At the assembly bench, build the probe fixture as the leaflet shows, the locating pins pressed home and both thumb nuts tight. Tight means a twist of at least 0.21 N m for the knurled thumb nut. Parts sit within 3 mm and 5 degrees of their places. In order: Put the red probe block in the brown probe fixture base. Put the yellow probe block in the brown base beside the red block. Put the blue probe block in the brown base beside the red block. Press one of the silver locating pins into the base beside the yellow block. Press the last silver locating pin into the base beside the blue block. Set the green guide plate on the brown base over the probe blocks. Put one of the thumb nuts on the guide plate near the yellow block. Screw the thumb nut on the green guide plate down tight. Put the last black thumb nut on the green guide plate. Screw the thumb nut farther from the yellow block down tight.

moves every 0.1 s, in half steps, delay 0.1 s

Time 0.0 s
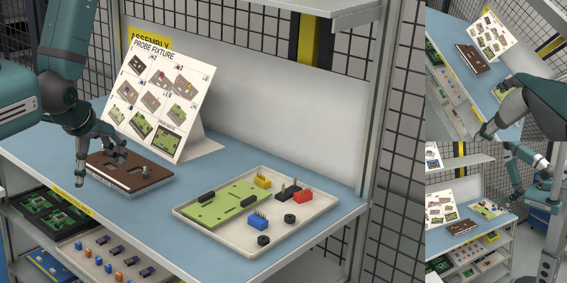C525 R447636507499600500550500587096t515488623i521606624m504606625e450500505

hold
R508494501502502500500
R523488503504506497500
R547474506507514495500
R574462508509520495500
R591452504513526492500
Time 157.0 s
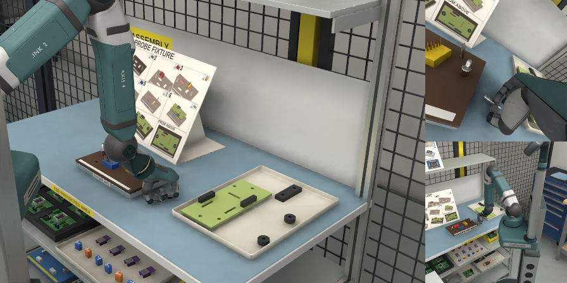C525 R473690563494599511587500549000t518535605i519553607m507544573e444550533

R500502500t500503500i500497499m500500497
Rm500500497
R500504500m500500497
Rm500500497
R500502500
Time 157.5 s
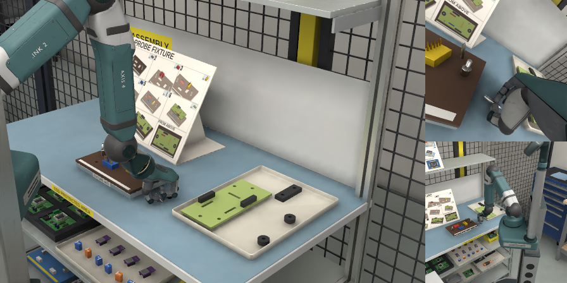C525 R473690563494599511587500549000t518536606i519553607m507544568e445550533

Rm500500497
hold
hold
R500504500502502500500
R500504500504506501500t500502499
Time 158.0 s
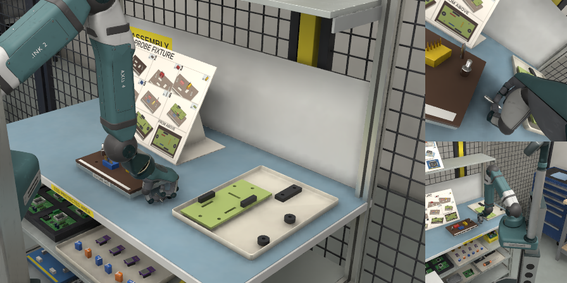C525 R473689563494599511587500549000t518536606i519553607m507544565e444550533

R500504500509512505500i500498499m500500501
R500504498513518506500
R500502498515520506500
R500502498515520506500t500501500
R500504498515520506500m500500501
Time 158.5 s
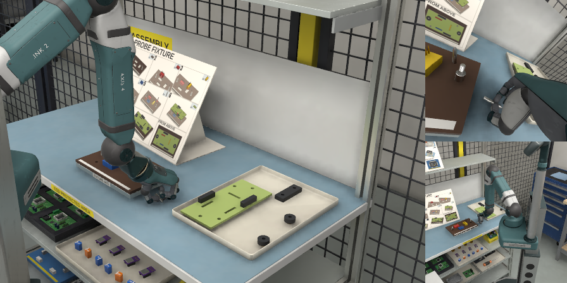C525 R473689563493597522593499537000t517536605i519553607m507544565e445551534

R500504498517522506500
R498504500519522505500
R498504500519520505500
R498504500519520505500
R500504498519520503500
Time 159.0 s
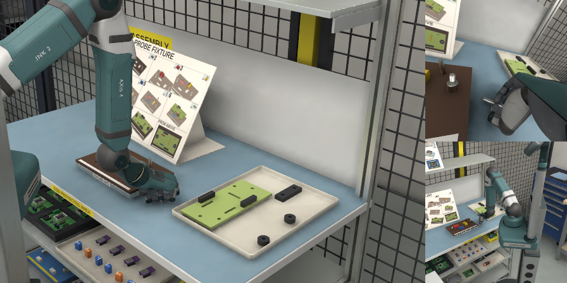C525 R472689564493592538598499519000t517536605i519554607m507544566e447554534

R500504498521518503500
R500504500520518501500
R500504500522518501500t501501500m500500501
R498506500520516501500
R500506500516512502500
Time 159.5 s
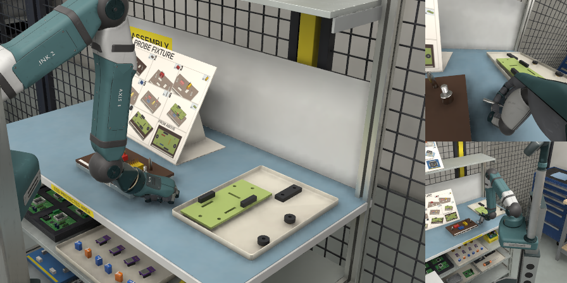C525 R473689564499584555600499503000t517536605i519554607m507544567e450559536

R500504500510508501500
R500498500
R500490500
R500484500
R500478500t501502500
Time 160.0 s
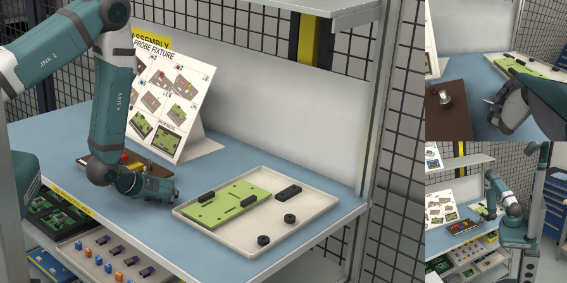C525 R473688564501580560600500498000t517535606i519553607m507544567e450560536

R500472500
R500464502
R500462500
R500468500
R500482500
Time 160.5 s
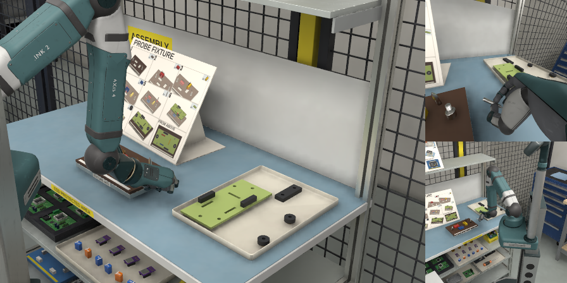C525 R473679564501580560600500498000t518535606i519553608m507544567e446551532

R500494502
hold
hold
R500484500
R502468500
R512456500495496495500
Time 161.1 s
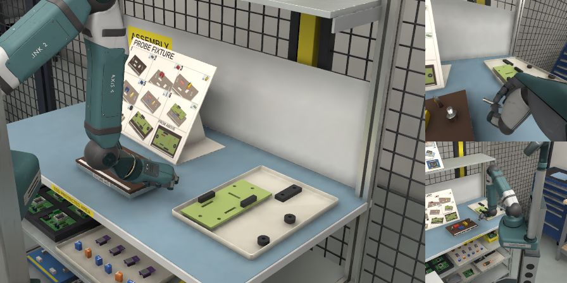C525 R473677564501580560600500498000t518535606i519553608m507544567e445549532

R523456503490490489500
R539468505485486482500
R549484503481482478500
R553494503477482477500
R553496505477480477500
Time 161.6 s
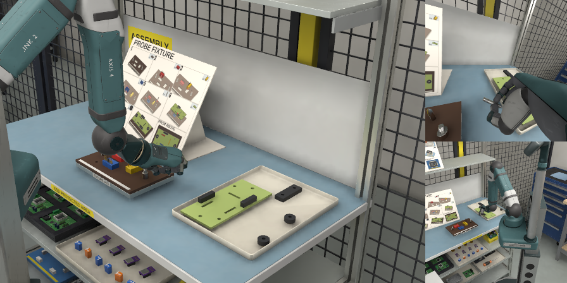C525 R480669565506586551599489508000t518535606i519553608m507544567e441541526

R551498505477480477500
R551498503477482477500
R551500503477482477500
R551500503477482477500
R551500503477482477500
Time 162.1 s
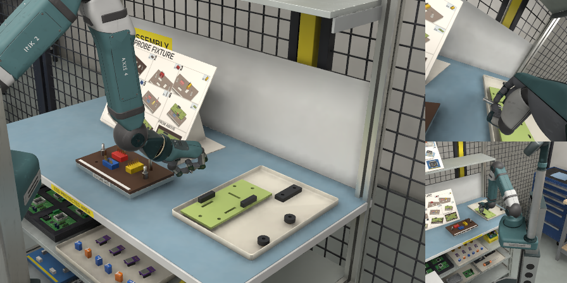C525 R495669565518593532591472531000t518535606i519553608m507544567e444543525

R549498503477482477500
R549498503475482477500
R549500503475482477500
R549500503475482477500
R549500503475482477500
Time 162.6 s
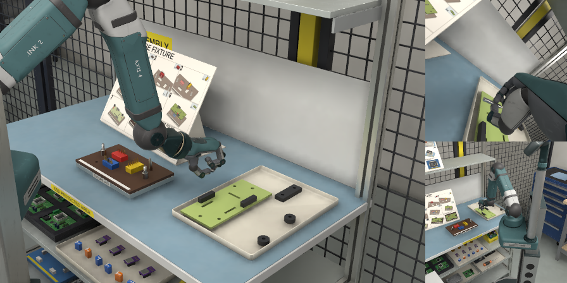C525 R507669565531594517579465550000t518535606i519553608m507544567e447546524

R549500503475482479500
R547500504475484479500
R547502504475484477500
R547502504475484477500
R549500503473484478500
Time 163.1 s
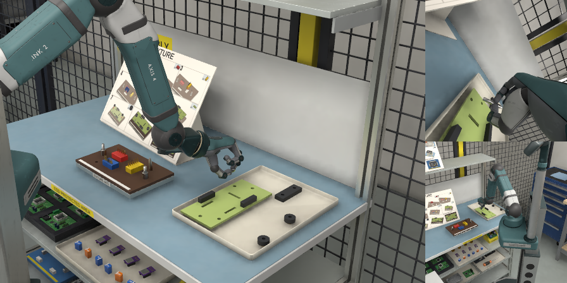C525 R520669566547588502563465570000t518535606i519553608m507544567e450550525

R549500501473484480500
R547500502473484478500
R547502502473484478500
R547502504473484478500
R547504504473486480500
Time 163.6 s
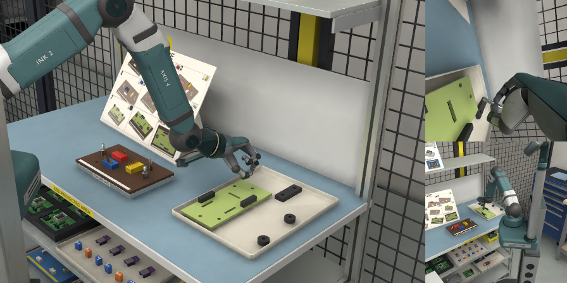C525 R535669566565575488544476587000t518535606i519553608m507544567e455557525

R547502504473486480500
R547502504473486480500
R549504501473486478500
R547508502473488478500
R538518501477490483500
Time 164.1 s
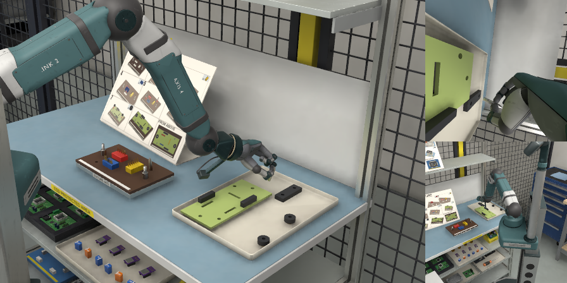C525 R547669566578560482530490595000t518535606i519553608m507544567e458562526

R529524502482492486500
R516528502
R504528501
R498520500
hold
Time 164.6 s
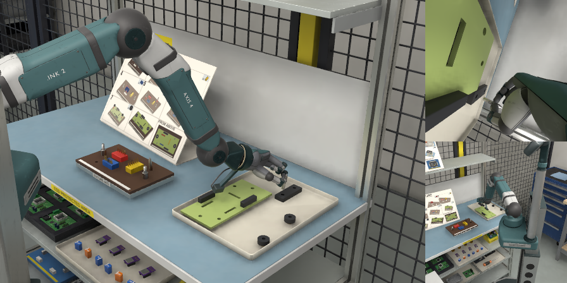C525 R553675566585549479524500597000t518535606i519553608m507544567e462572527

hold
hold
R500502500
R502504498500500498500
R502506498
R500506498
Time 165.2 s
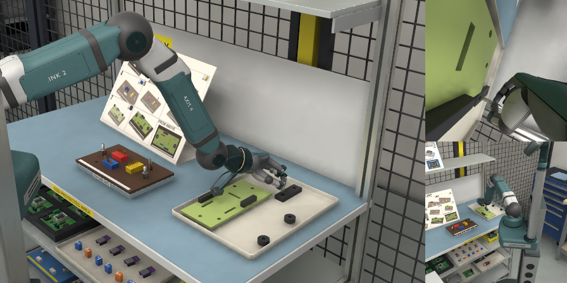C525 R553676566585549479524500597000t518535606i519553608m507544567e462572527

R500506500
R500506500
R500504500t500503498
R500504500
hold
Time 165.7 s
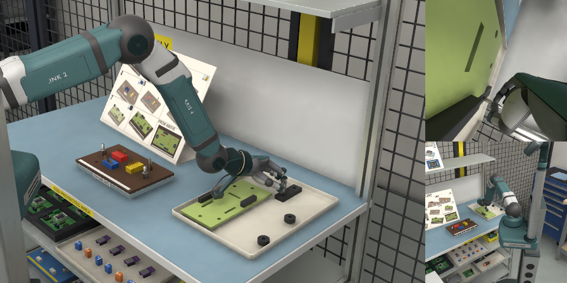C525 R553678566585548479524500597000t518535606i519553608m507544567e463574527

hold
hold
hold
R498502500
R498504498
R498504498500500502500
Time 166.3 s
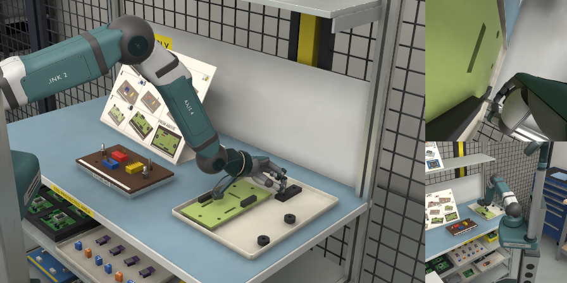C525 R553678566585548479524500597000t517536606i519553608m507544567e463574527

R498504500
R498504500502500502500
R496504501
R498504500500500502500
R498502500
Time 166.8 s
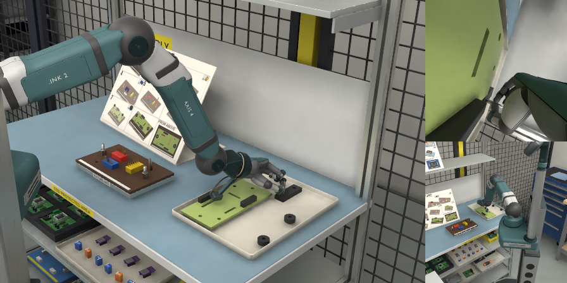C525 R553680566584550479524499597000t517536606i519554608m507544567e463574527

hold
hold
hold
Rt500501500i500499500
Rt499500500i500499500
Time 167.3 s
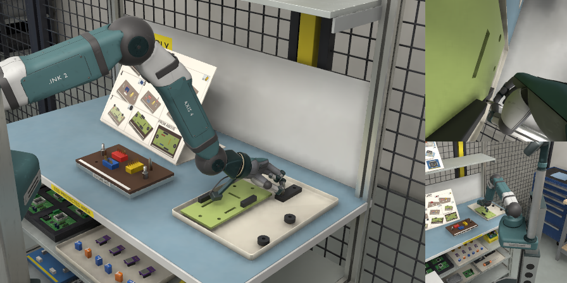C525 R553680566584550479524499597000t517536606i519554608m507544567e463574527

Rt500498500i500502500
Rt500495501i499504499
Rt500492500i499511499m500500502
Rt500495500i499509500
Rt500498500m499501503
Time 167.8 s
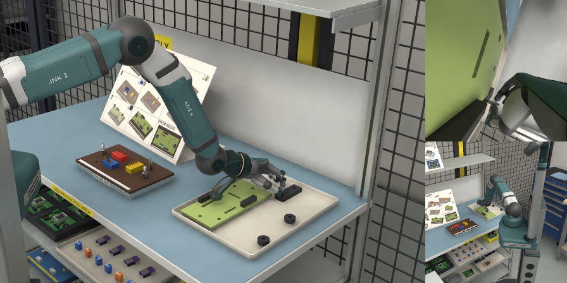C525 R553680566584550479524499597008t517530606i518561607m507544568e463574527

Rm499500505
R496496501
R490488501m500500502
R482478504500498500500m500500502
R476470505
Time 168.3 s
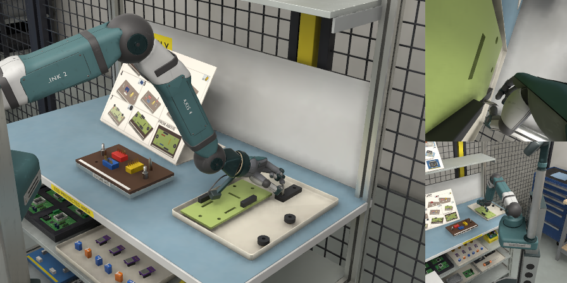C525 R551678566584550480524499597010t517529606i518565608m506544573e463573527

R473466506500498500500
R471466506500496500500
R473470506
R478474503500498500500
R486484502
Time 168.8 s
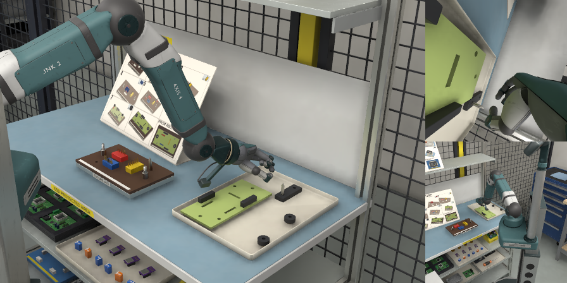C525 R544670568585550482521499598010t517529606i518565608m506544574e458564528

R494492501
R500498500500500500500
hold
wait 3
Rt501497504i499504506
Rt501487514i497516515
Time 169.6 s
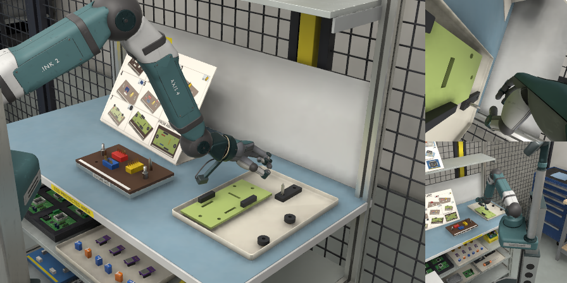C525 R543668568585550482521499598010t517529606i518565608m506544574e457562527

Rt500474518i497531516
Rt499466512i499534508
Rt499473503
Rt498486498i501509498
Rt498493498
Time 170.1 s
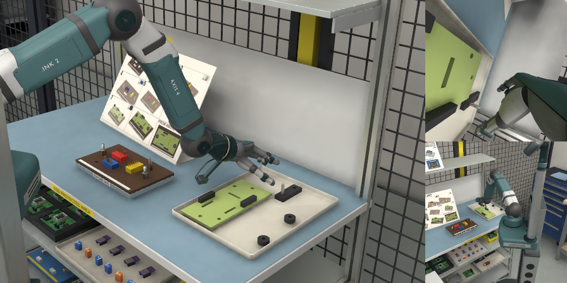C525 R543668568585550482521499598064t517494625i515604624m506544574e457562527

hold
Rt499498500
hold
hold
hold
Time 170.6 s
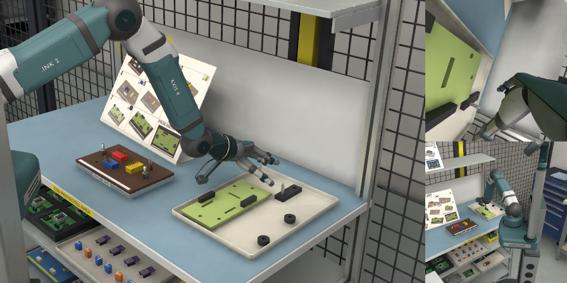C525 R543668568585550482521499598070t515487623i515602625m506544574e457562527

R500486500
R500470500502502502500
R502466500510506511500
R506474499515512520500t500507501i500495500
R510482499520516526500t500514501i500489500
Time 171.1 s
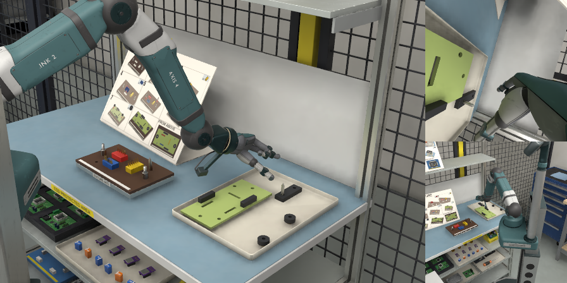C525 R543664568582555482524496597070t515488623i515601625m506544574e455558526

R510488497520518526500t500513501
R510490497520518526500t500510501i500494499
R510492499520520526500i500492499
R510494499520520526500t500503498i500489500
R510496497520520526500t500507499i500489500
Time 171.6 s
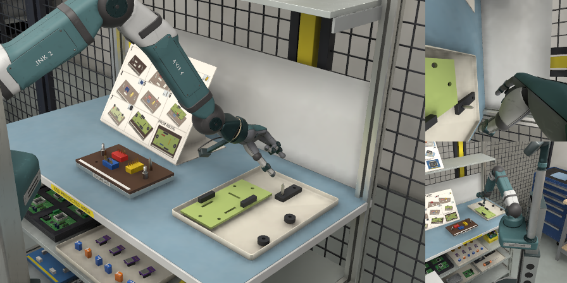C525 R545662567564575482541486590046t515504625i515585625m506544574e454555524

R510496497519522524500t500510500i500488500
R510496497519522524500t500511500i500488500
R512496498519522524500t500511500i500493500
R510498499517522524500t500509500i500494500
R510498497517524524500t500510500
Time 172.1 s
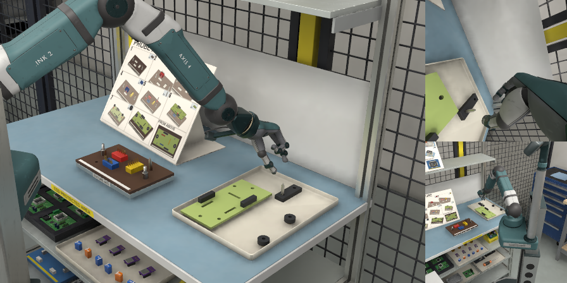C525 R547661567543589486561483577024t515518625i515570626m506544574e455554522

R510498497517524524500t500500499i500496499
R510500497517526522500t500503499i500494499m500500497
R510502497517526522500t500501500i500499500m501500500
R511502494517526522500t500505500i500497500m500500499
R509502495515526522500t500504500m500500498
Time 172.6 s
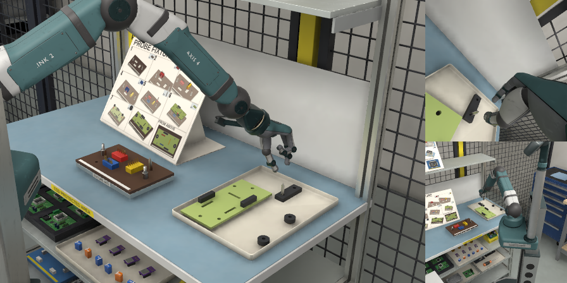C525 R549662566521598494580486559015t515524624i516564625m507544573e456556521

R510504497515526520500t500501500i500501500m500500501
R510510497513524518500t500501500i500503500m500500502
R506518497510516511500
R502524498505508505500
R500518498i499501500
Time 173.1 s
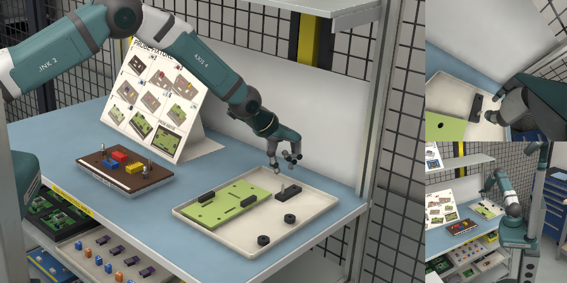C525 R550665566506600502591493541013t515527624i516566625m506544574e459559521

hold
hold
hold
R500512502
R500528502t500504500i500496500
R500542500
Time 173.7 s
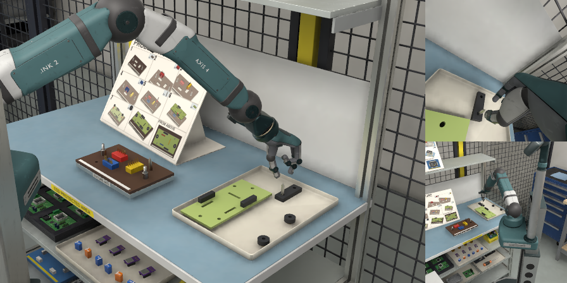C525 R550668566506600503591494541013t515527624i515566625m506544574e460561521

R500548500t500504500
R502540500i500497499m500500499
R500530500i500499500m499500500
Rt500502500i500497500m500500499
R500504500t500506499i501494499m500500497
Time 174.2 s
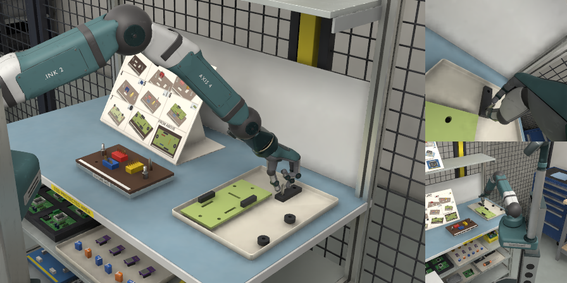C525 R550678566506600502591494541006t515531624i515561625m506544574e463568522

Rt500502500i500499500m500500501
R500500500t500505499i500497499m500500499
Rt500502501i500499501m500500502
hold
Rt500499500i500502500
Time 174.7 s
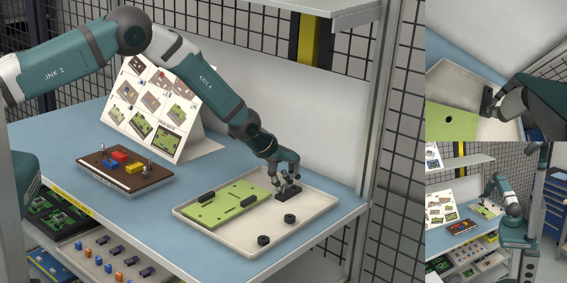C525 R550678566506600503591494541000t515536624i516558625m506544573e463568522

Rt500503498i500498498m500500499
Rt501506498i501495498m500500497
R500490500t500508498i501493498
R500476500m500500497
R498456500m500500497
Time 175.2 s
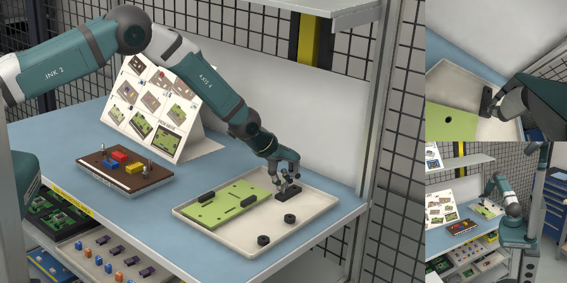C525 R550677566506600503591494541000t515538624i516556624m506544572e463568522

R496442501m500500497
R480438505500498500500t501506498m500500497
R455448512500496502500m500500497
R426466522500492502500
R403484530500488500500m500500497
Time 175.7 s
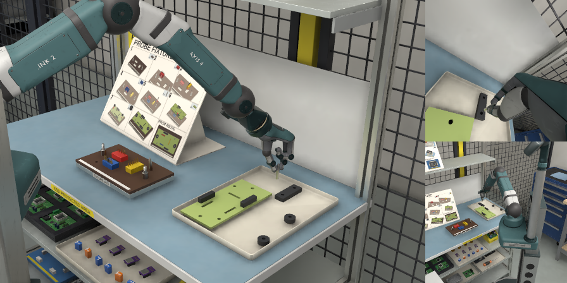C525 R544663567506600503590494542000t515538624i516557624m506544567e457557521

R392496533498486500500
R388500534498484502500m500500497
R388502536500484502500
R386502536500484502500
R386500536500482502500
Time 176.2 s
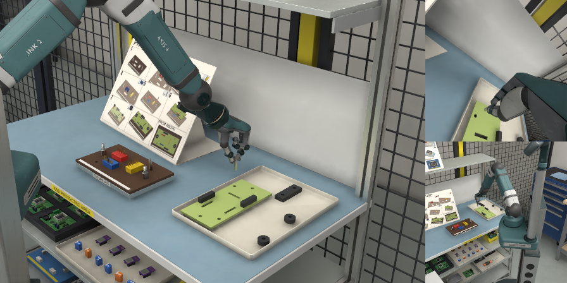C525 R517662575506600503584493554000t515538624i516557624m507544563e446545524

R388500536500482502500
R388500536500482502500
R386500536500480502500
R386500538500478502500
R386500538500478502500
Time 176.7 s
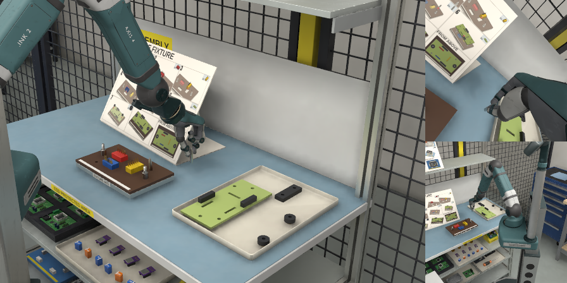C525 R486662585505600504573494569000t515538624i516557624m507544563e431536529

R386502536500476502500
R384500536500476502500
R384500536500476502500
R384500538500474502500
R384500538500474500500
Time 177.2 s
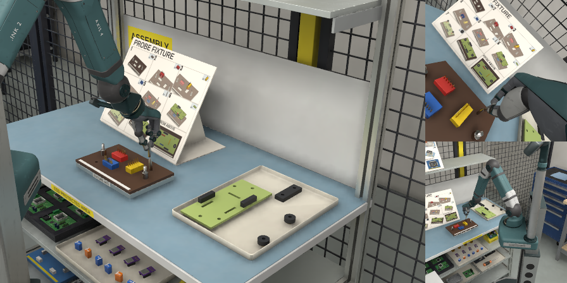C525 R457662594503600505556494582000t515538624i516557624m507544563e420533533

R384500536500474502500
R386500536500474502500
R388502536500472502500
R401512532500476500500
R428528522500484502500
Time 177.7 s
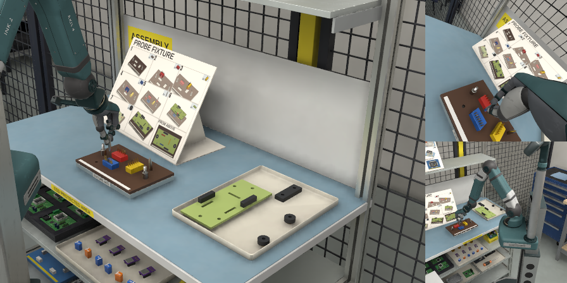C525 R430663602502600505536494593000t515538624i516557624m507544563e409532538

R458540514500492502500
R481542509500496502500
R492530503
R496514503
hold
